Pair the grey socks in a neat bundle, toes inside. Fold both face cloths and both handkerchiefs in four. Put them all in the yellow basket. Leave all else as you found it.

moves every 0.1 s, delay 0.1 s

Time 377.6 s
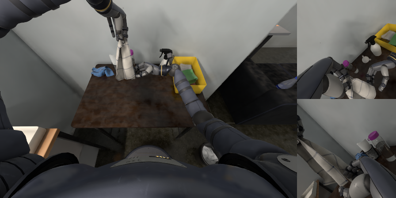C557 R482600360416514448447500585028t515525624i521569625m504568625r488569622l472571609e564611292 L474554362500600500483500402000t516457622i521443624m504443625r488447622l472445610e398523303 E500557

R497500497
hold
L501500500500500501500
hold
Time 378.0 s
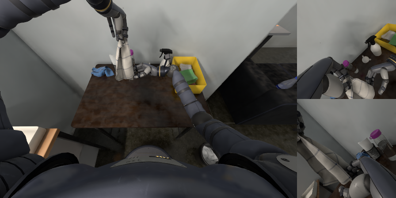C557 R481600359416514448447499585028t515525624i521569625m504568625r488569622l472571609e564611291 L474554362500600500483500402000t516457622i521443624m504443625r488447622l472445610e398523303 E500557

hold
hold
R500500500
hold
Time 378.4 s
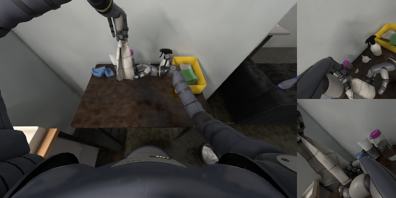C557 R481600359416514448447500585028t515525624i521569625m504568625r488569622l472571609e564611291 L474554362499600500483500402000t516457622i521443624m504443625r488447622l472445610e399523303 E500557

hold
hold
hold
hold
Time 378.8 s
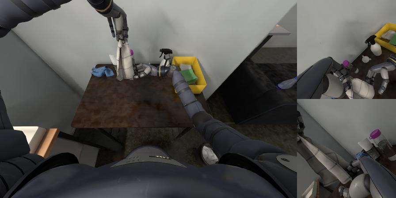C557 R481600359416514448447500585028t515525624i521569625m504568625r488569622l472571609e564611291 L474554362499600500483500402000t516457622i521443624m504443625r488447622l472445610e399523303 E500557

Rt500501500i500499500m500498500r500498500l500498500
Rt500504500i500495500m500495500r500495500l500495500
hold
Rt500501500i500499500m500499500r500495500l500495500
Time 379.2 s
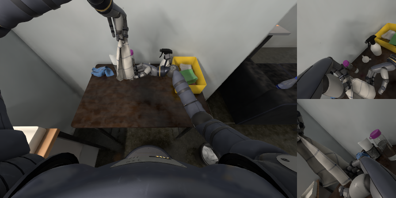C557 R481600359416514448447500585023t515527624i521566625m504565625r488566622l472568609e564611291 L474554362499600500483500402000t516457622i521443624m504443625r488447622l472445610e399523303 E500557

Rt500505499i500498499m500499499r500495500l500495500
Rt500499500i500499500m500499500r500499500l501500500
Rt500504499i500497499r500497500l501497500
Rt501508498i500495499m500497499
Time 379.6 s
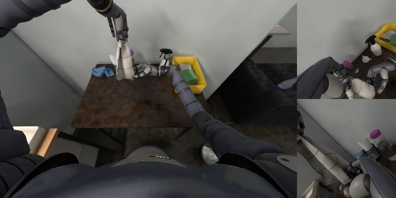C557 R481600359416514448447500585018t515530624i521564625m504564625r488561622l472563609e564611291 L474554362499600500483500402000t516457622i521443624m504443625r488447622l472445610e399523303 E500557

Rt500499500i500501500m500499500r500498500l500499500
Rt499501501i500498501m500496500l500499500
Rt499499502
Ri500497500
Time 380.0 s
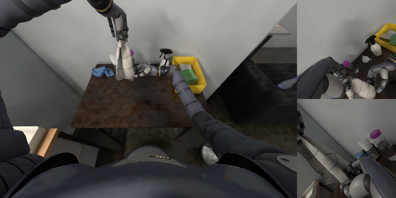C557 R481600359416514448447500585014t515532624i521562625m504561625r488560622l473562610e564611291 L474554362499600500483500402000t516457622i521443624m504443625r488447622l472445610e399523303 E500557

Rt500502500r500496500l500496500
Rr500497500
Rt500502500m500499500l500498500
Rt500505500i500497500m500496500r500494500l500494500
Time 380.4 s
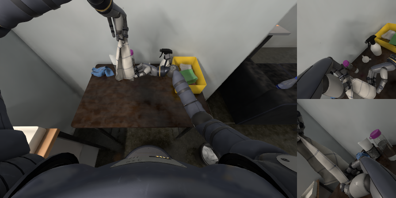C557 R481600359416514448447500585010t515534624i521559625m504559625r488557622l473558610e564611291 L474554362499600500483500402000t516457622i521443624m504443625r488447622l472445610e399523303 E500557

hold
Rt500505500i500496500m500496500r500494499l500494500
Rt500505500i500496500m500495500r500494499l500495499
Rt500504500i500496500
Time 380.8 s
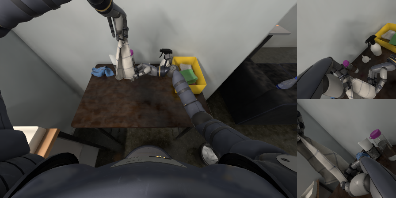C557 R481600359416514448447500585001t515539624i521556625m504554625r487550622l472552610e564611291 L474554362499600500483500402000t516457622i521443624m504443625r488447622l472445610e399523303 E500557

Rt500505500i500496500m500495500
Rt500506500i500495500m500495500
Ri500494499m500495500
Ri500493499
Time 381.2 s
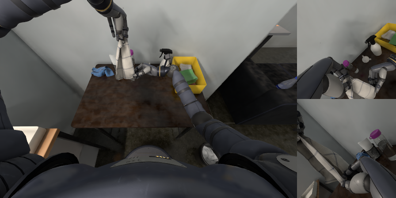C557 R481600359416514448447500585000t515541626i521554626m504550626r487547621l472549609e564611291 L474554362499600500483500402000t516457622i521443624m504443625r488447622l472445610e399523303 E500557

Rt500509497i499493498
Rt501515495i499491497m500495498
Rt502522493i498489496m501494497
Ri499489496
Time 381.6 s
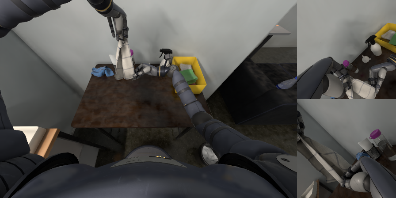C557 R481600359416514448447500585000t515541626i522552626m503548626r487547621l472549609e564611291 L474554362499600500483500402000t516457622i521443624m504443625r488447622l472445610e399523303 E500557

Rt502521493
hold
hold
hold
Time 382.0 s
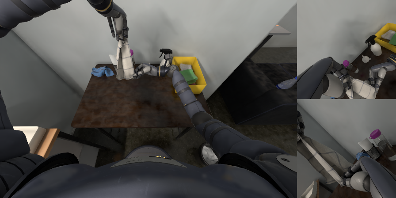C557 R481600359416514448447500585000t515542626i522552626m504548626r487547621l472549609e564611291 L474554362499600500483500402000t516457622i521443624m504443625r488447622l472445610e399523303 E500557

hold
hold
hold
hold
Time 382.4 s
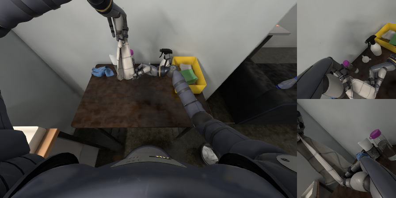C557 R481600359416514448447500585000t515542626i522552626m504548626r487547621l472549609e564611291 L474554362499600500483500402000t516457622i521443624m504443625r488447622l472445610e399523303 E500557

hold
hold
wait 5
R501500500500500499500
R505499500501501497500e512497502 L499501500500500499500
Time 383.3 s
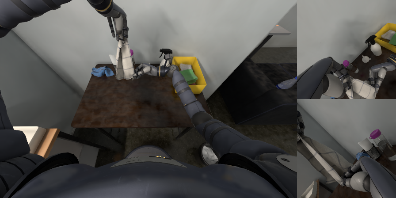C557 R481600359416514448447500585000t515542626i522552626m504548626r487547621l472549609e564611291 L474554362499600500483500402000t516457622i521443624m504443625r488447622l472445610e399523303 E500557

R510497499503501495500e520495503 L498503499500501498500
R517496499504501492500 L498506499500501498500
R521495498505502490500 L498508499499501497500
R523494498507502488500 L498509499499501496500
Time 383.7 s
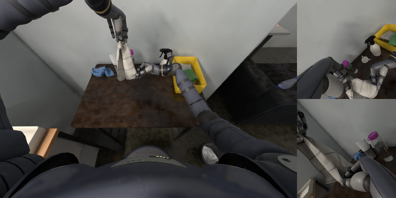C557 R486599359417524450449501586000t515542626i522552626m504548626r487547621l472549609e574608292 L474555361502600499482500402000t516457622i521443624m504443625r488447622l472445610e396525302 E500557

R523493498507502487500 L498509499500501496500
R522492498507502487500t501520493 L497510499499501496500
R521492498507502487500 L497510499499501495500
R518492499507501487500 L498509499499501494500
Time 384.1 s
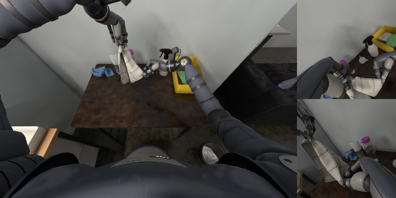C557 R497597358422545457452501588000t516542626i522552626m504548626r487547621l472549609e585603293 L473560361509600498480500402000t516457622i521443624m504443625r488447622l472445610e393529301 E500557

R516491499507501487500 L499510499499501494500
R514491499507502487500 L499510499499501495500
R513491499507502487500 L499510500499502495500
R513489499507502487500 L500510500499502494500
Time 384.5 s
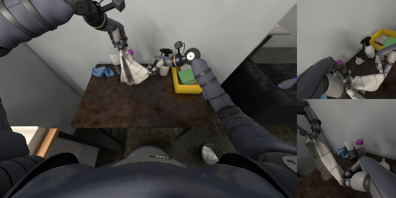C557 R504594358432564465455501589000t516542626i522552626m504548626r487547621l472549609e592597295 L472564361517598496478500402000t516458622i521443624m504443624r488447622l472445610e389534299 E500557

R512489498507502487500 L499510499498502493500
R511488499507502487500 L499510499498503493500
R510488499507503487500 L500510499498503493500
R510488499507503487500 L500511499498502493500
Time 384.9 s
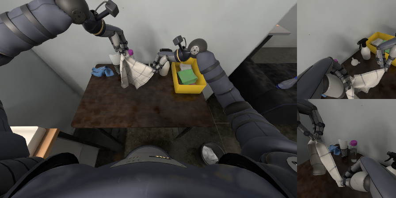C557 R509590358444578474458500591000t516543626i523552626m504548626r487547621l472549609e595592297 L473568360525596493475500403000t516458622i521443624m504443624r488447622l472445610e387538297 E500557

R509488499507502487500 L500510499498502492500
R507487498507502487500 L500510499498503492500
R506487498506502487500 L500511500498502492500
R506488499506502486500 L500512500498501491500
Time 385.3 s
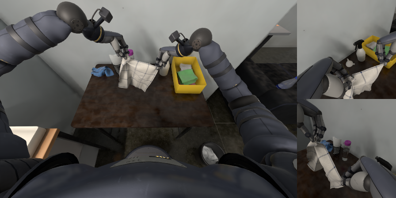C557 R514584358462591486462498592000t516543626i523552626m504548626r487547621l472549609e597583302 L473573360537592488471500404000t516458622i521443624m504443624r488447622l472445610e383544294 E500557

R504488499506501486500 L500512500497501491500
R502487499506501487500 L501512499497501491500
R501488499505501487500e497476512 L502513499497501490500e495509494
R501489499504501487500e496474512 L503514500497500489500
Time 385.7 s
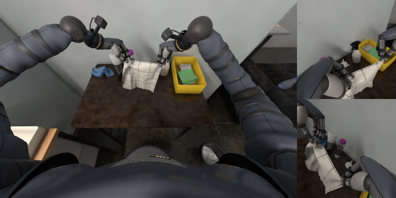C557 R517579358481598496464497593000t516543626i523552626m504548626r487547621l472549609e596574307 L474578359550585484469500405000t516458622i521443624m504443624r488447622l472445610e381549292 E500557

R501488499505501487500 L504514500497500489500
R499488499505501486500 L508515499496500489500
R499489500504501486500 L510516499496500488500
R499489500503501487500 L513516499496500487500
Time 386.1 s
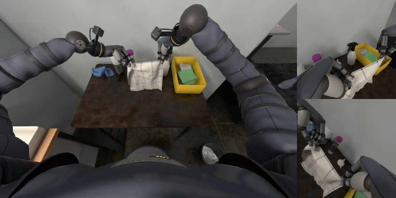C557 R517574358502600503465498593000t516543626i523552626m504548626r487547621l472549609e592565312 L477585359563575479469500405000t516458622i521443624m504443624r488447622l472445610e381556291 E500557

R500489500503501487500 L516517500496499486500
R499488500503501486500e488475509 L519518499496499485500
R499488500503501486500e489467508 L519518499495499485500
R499489500503501486500e490466506 L520519500495499485500
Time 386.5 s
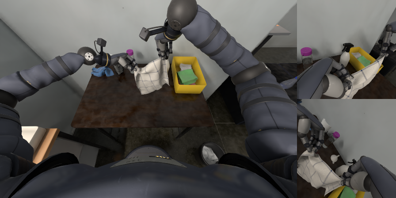C557 R518569358523597507466501594000t516543626i523552626m504548626r487547621l472549609e586554316 L485592359578558476470501405000t516458622i521443624m504443624r488447622l472445610e383566291 E500557

R499489500503501487500e491467504 L522519500495499484500
R498489500502501488500e489467503 L522518499496499484500
R499490500502501488500e488471502 L520518499496499486500
R499493500501501491500e490478501 L516515499496499489500
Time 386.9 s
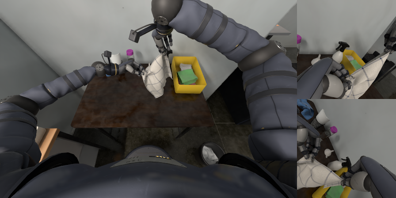C557 R518565358540591510468503595000t516543626i523552626m504548626r487547621l472549609e583543317 L494598359588538473471501404000t516458622i521443624m504443624r488447622l472445610e388578291 E500557

R499495500501500494500e492483500 L512510499497499492500
R500496500501500496500e495491500 L507505500499499495500
Re498497500
R500500500
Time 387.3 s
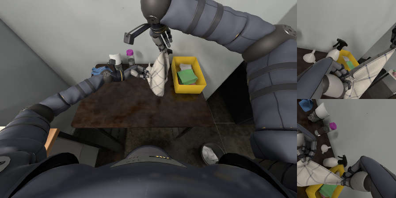C557 R518562358550586511469505595000t516543626i523552626m504548626r487547621l472549609e580535317 L500602358593525473472500404000t516457622i521443624m504444624r488447622l472445610e394589289 E500557

hold
hold
hold
hold
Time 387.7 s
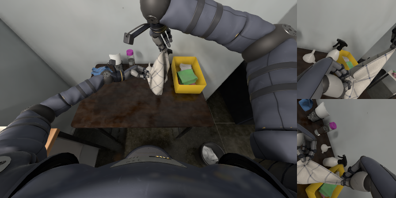C557 R518562358550586511469505595000t516543626i523552626m504548626r487547621l472549609e580535317 L500602358593525473472500404000t516457622i521443624m504444624r488447622l472445610e394589289 E500557

hold
hold
hold
hold
